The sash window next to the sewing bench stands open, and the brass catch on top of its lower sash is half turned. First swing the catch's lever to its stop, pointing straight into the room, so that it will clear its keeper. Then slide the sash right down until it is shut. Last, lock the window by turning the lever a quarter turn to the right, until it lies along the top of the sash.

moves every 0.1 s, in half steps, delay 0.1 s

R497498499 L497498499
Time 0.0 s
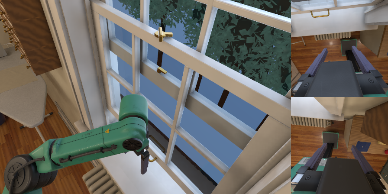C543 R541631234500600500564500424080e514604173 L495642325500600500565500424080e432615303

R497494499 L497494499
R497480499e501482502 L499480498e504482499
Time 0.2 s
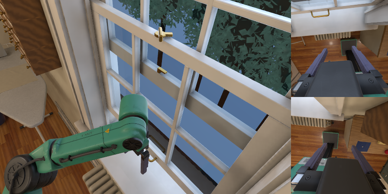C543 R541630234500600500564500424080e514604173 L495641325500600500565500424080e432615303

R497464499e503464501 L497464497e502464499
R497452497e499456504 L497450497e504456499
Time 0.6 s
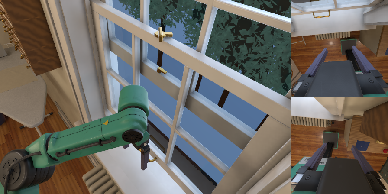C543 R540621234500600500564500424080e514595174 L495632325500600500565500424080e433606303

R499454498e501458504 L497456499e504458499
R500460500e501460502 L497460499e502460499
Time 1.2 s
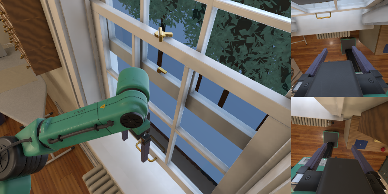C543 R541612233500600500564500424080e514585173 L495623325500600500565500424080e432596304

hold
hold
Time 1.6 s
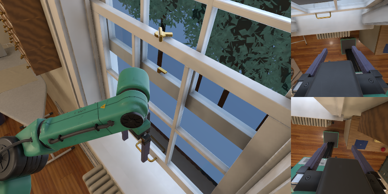C543 R541612234500600500564500424080e514586173 L495622326501600501565500424080e432596303

L507466514517496483460e487480486
L509456520521496480460e485480486
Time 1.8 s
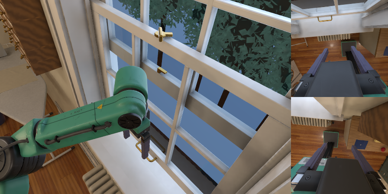C543 R541612234500600500564500424080e514586173 L496619327506600507566501425044e430594302

L512450523524494479460
L513448525528494477466
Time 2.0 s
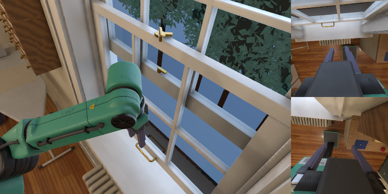C543 R540612233500600500564500424080e514586173 L498614330514598516567503426004e428592301

L516448526528494476500
L516448526528494476500
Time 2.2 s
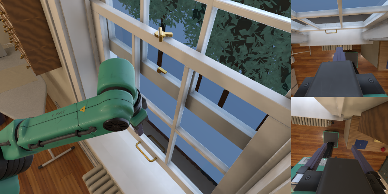C543 R541612233500600500564500424080e514586173 L500608333522594527569504428000e425591300

L513446525528494476500
L510444524528494476500
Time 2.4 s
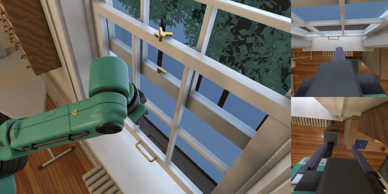C543 R541612234500600500564500424080e514586173 L502603336529588537571505430000e423591300

L511442526528496476500
L513442525528496476500
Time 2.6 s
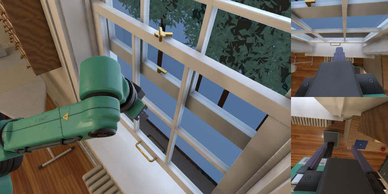C543 R541612234500600500564500424080e514586173 L503596339536581546573506432000e421590300

L515444524528494476500
L514444527528494476500
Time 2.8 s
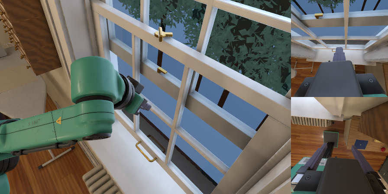C543 R541612234500600500564500424080e514586173 L505590342542572555575506434000e419590300

L513442525528494476500
L512440521528494476500
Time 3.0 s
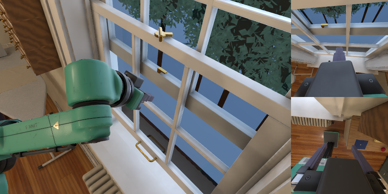C543 R541612234500600500564500424080e514586173 L506584345547563563577506437000e418590300

L510440522528494476500
L509442525528494476500
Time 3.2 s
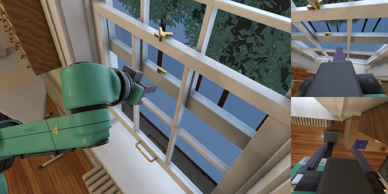C543 R541612234500600500564500424080e514586173 L508578347550552569579505439000e417591300

L509442525528494476500e492500501
L510440522528496476500e497504503
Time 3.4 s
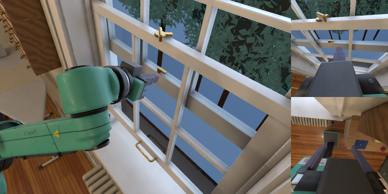C543 R541612234500600500564500424080e514586173 L509572350553540575581504441000e416591300

L509440520528496476500e501508508
L509442520528494476500
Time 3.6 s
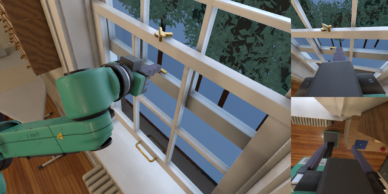C543 R541612234500600500564500424080e514586173 L510565353554527579582503443000e416591301

L508448516524494479500
L507458514521496482500
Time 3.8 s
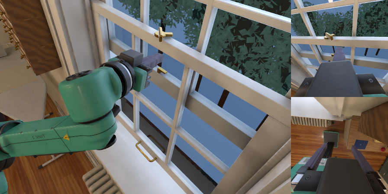C543 R541612234500600500564500424080e514586173 L511559355554515583584501445000e417592301

L503470509515498488500
L499480504510498492500
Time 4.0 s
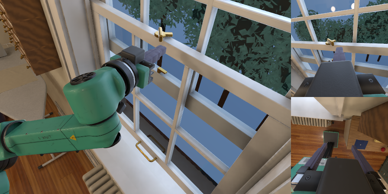C543 R541612234500600500564500424080e514586173 L512556356554508584584500446000e417592302

L498490501
hold
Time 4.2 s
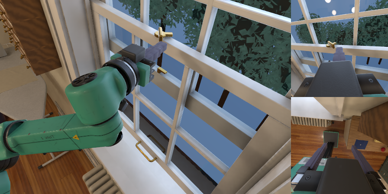C543 R541612234500600500564500424080e514586173 L512555357553505584584500446000e418592302

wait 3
L497498499
L495498498
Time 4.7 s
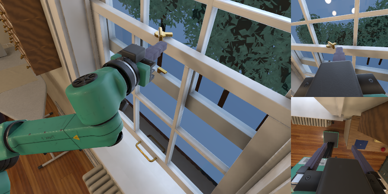C543 R541612234500600500564500424080e514586173 L512555357553505584584500446000e418593302

hold
hold
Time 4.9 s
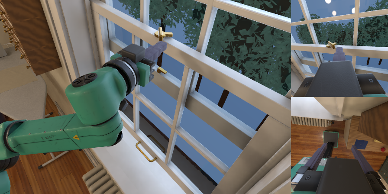C543 R541612234500600500564500424080e514586173 L512555357553505584584500446000e417593302

hold
L509498514
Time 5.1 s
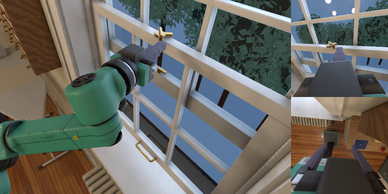C543 R541612234500600500564500424080e514586173 L512555357553505584584500446000e417593302

L519498531
L526498540
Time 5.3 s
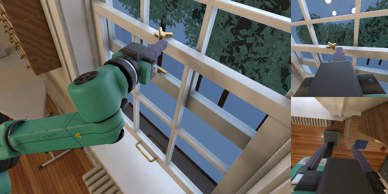C543 R540612233500600500564500424080e514586173 L514555360553506584584500446000e420593302

L522498539
L498498526e504500501
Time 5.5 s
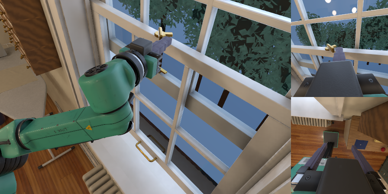C543 R541612234500600500564500424080e514586173 L517555365553506584585500447000e424593302

L474496511
L458494506
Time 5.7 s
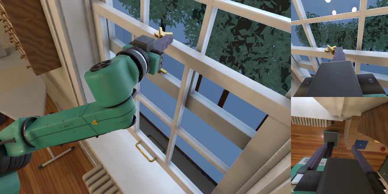C543 R541612234500600500564500424080e514586173 L516555366554506584584500446000e422593303

L454496508
L460496514
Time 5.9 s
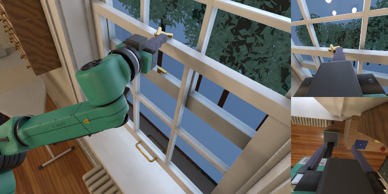C543 R541612233500600500564500424080e514586173 L511555367554505584584500446000e418594304

L468498517
L478500516
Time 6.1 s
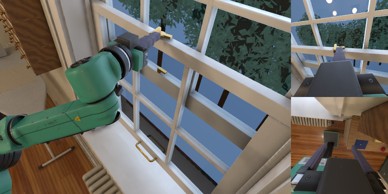C543 R540612233500600500564500424080e514586173 L507554369554505584584500446000e416595305

L485500512500500500500
L491500505
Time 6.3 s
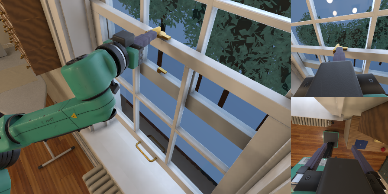C543 R541612234500600500564500424080e514586173 L506554370554505584584500446000e415595305

hold
L494500502
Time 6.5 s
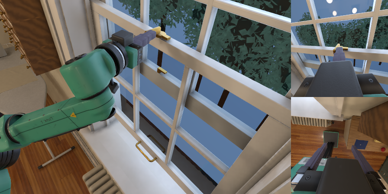C543 R541612233500600500564500424080e514586173 L506554370554505584584500446000e415596305

hold
L497500499
L511500488498500501500
L528500476496500501500
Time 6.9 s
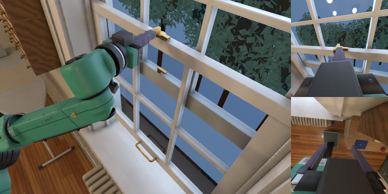C543 R541612233500600500564500424080e514586173 L506555370554505584584500446000e416595305

L545498472496500501500
L555496475497500503500e553482477
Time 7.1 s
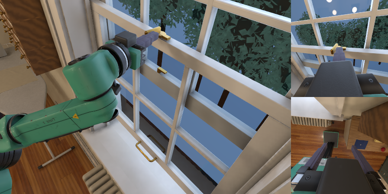C543 R540612234500600500564500424080e514586173 L510555368554507584584500446000e420594303

R501500496 L556498489e555488477
L547500501
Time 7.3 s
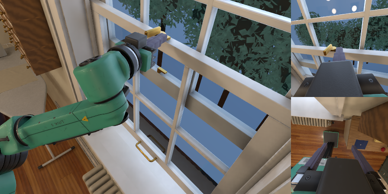C543 R541612234500600500564500424080e514586173 L516554366554509584584500446000e426592301

L530508507
L515516506
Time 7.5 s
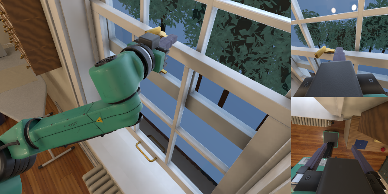C543 R541612233500600500564500424080e514586173 L522555366554509584584500446000e430592300

L503520503
L498526501
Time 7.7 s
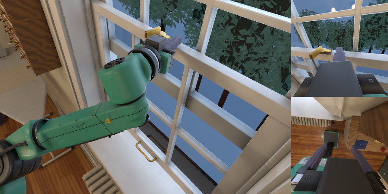C543 R541612234500600500564500424080e514586173 L523557367554509584584500446000e430593301

L499538496
L499562496496500501500
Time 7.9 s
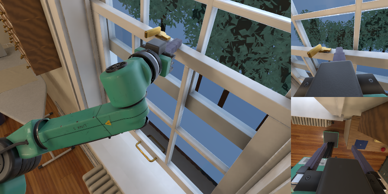C543 R540612234500600500564500424080e514585173 L523559367554507584584500446000e428594303

L499580496e474516522
L499584496493500505500
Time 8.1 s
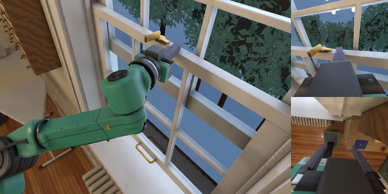C543 R541612234500600500564500424080e514585173 L523565367554507584584499446000e425596305

L499588496
L499588498
